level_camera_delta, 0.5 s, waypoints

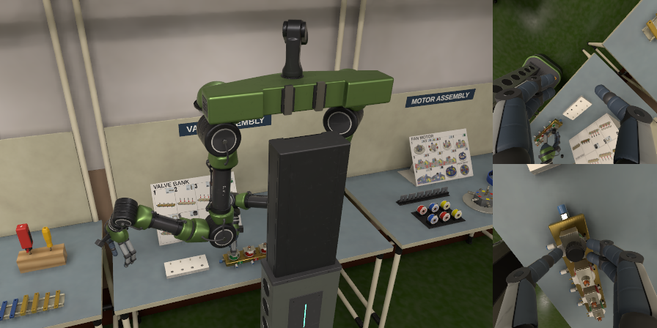R -65 1218 1430, 0 100 8, -9 -8 99, 35, tips 0 -27 145, 12 25 146, -12 25 147. L -445 974 1099, 0 100 0, -79 0 61, 60, tips 0 39 145, 12 -38 146, -12 -38 147. Base. Camera 2111, 0 48 88, 100 0 0

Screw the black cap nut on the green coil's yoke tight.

R500500500500500500483t500506500i500492500m500490500 L500500500500500500501i500501500m500500500 B500500500
